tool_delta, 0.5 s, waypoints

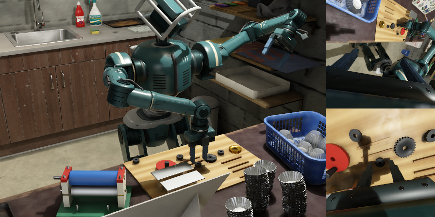R 138 802 1289, 0 100 0, 90 0 43, 42. L 478 505 1625, -51 79 -35, -72 -61 -32, 110. Base. Camera 851, 0 42 91, 100 0 0

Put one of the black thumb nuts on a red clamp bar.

R499499523500500500500 L500500500 B500500500
